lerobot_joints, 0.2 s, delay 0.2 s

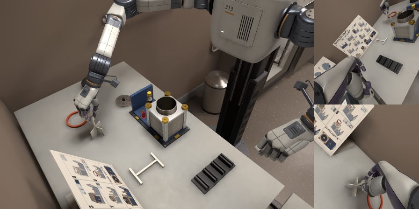R joints 90 39 -111 75 66 -37 46, 710 -243 995, 3 0 -100, 99 12 3, 4, tips 15 33 124, 16 60 125, 6 44 73, -10 40 65, -21 39 58. L joints 80 94 -83 125 87 -50 4, 433 354 1098, 0 0 -100, -88 48 0, 20, tips 17 -23 106, 17 -72 108, 6 -44 74, -10 -40 66, -22 -39 59. Torso joints 809. Base. Camera 907 404 1678, -46 -53 -71, -73 68 -3
{"right_j1.pos": 89.5, "right_j2.pos": 39.1, "right_j3.pos": -111.4, "right_j4.pos": 75.0, "right_j5.pos": 66.3, "right_j6.pos": -37.5, "right_j7.pos": 46.3, "right_grip.pos": 4, "right_thumb_x.pos": 15.1, "right_thumb_y.pos": 33.1, "right_thumb_z.pos": 123.9, "right_index_x.pos": 15.6, "right_index_y.pos": 59.7, "right_index_z.pos": 125.2, "right_middle_x.pos": 6.3, "right_middle_y.pos": 43.7, "right_middle_z.pos": 72.8, "right_ring_x.pos": -9.8, "right_ring_y.pos": 39.9, "right_ring_z.pos": 64.7, "right_little_x.pos": -21.5, "right_little_y.pos": 38.9, "right_little_z.pos": 58.4, "left_j1.pos": 79.6, "left_j2.pos": 94.3, "left_j3.pos": -83.2, "left_j4.pos": 125.4, "left_j5.pos": 86.5, "left_j6.pos": -49.8, "left_j7.pos": 3.6, "left_grip.pos": 21, "left_thumb_x.pos": 16.7, "left_thumb_y.pos": -22.7, "left_thumb_z.pos": 106.0, "left_index_x.pos": 16.6, "left_index_y.pos": -71.8, "left_index_z.pos": 108.0, "left_middle_x.pos": 6.3, "left_middle_y.pos": -43.9, "left_middle_z.pos": 73.8, "left_ring_x.pos": -10.0, "left_ring_y.pos": -40.4, "left_ring_z.pos": 66.0, "left_little_x.pos": -21.6, "left_little_y.pos": -39.3, "left_little_z.pos": 59.3, "t1.pos": 809.2, "forward.pos": 0.0, "left.pos": 0.0, "turn_left.pos": 0.0}

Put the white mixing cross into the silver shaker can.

{"right_j1.pos": 91.2, "right_j2.pos": 39.7, "right_j3.pos": -111.3, "right_j4.pos": 76.1, "right_j5.pos": 67.4, "right_j6.pos": -38.7, "right_j7.pos": 45.7, "right_grip.pos": 0, "right_thumb_x.pos": 16.1, "right_thumb_y.pos": 44.1, "right_thumb_z.pos": 120.9, "right_index_x.pos": 17.7, "right_index_y.pos": 49.6, "right_index_z.pos": 122.3, "right_middle_x.pos": 6.3, "right_middle_y.pos": 43.7, "right_middle_z.pos": 68.3, "right_ring_x.pos": -9.8, "right_ring_y.pos": 39.9, "right_ring_z.pos": 60.8, "right_little_x.pos": -20.5, "right_little_y.pos": 39.9, "right_little_z.pos": 55.4, "left_j1.pos": 79.5, "left_j2.pos": 94.3, "left_j3.pos": -83.3, "left_j4.pos": 125.4, "left_j5.pos": 86.4, "left_j6.pos": -49.6, "left_j7.pos": 3.6, "left_grip.pos": 21, "left_thumb_x.pos": 17.0, "left_thumb_y.pos": -22.8, "left_thumb_z.pos": 106.5, "left_index_x.pos": 16.5, "left_index_y.pos": -72.3, "left_index_z.pos": 108.2, "left_middle_x.pos": 6.4, "left_middle_y.pos": -43.1, "left_middle_z.pos": 73.5, "left_ring_x.pos": -9.5, "left_ring_y.pos": -40.1, "left_ring_z.pos": 66.0, "left_little_x.pos": -21.4, "left_little_y.pos": -39.4, "left_little_z.pos": 59.3, "t1.pos": 810.3, "forward.pos": 0.0, "left.pos": 0.1, "turn_left.pos": 0.0}
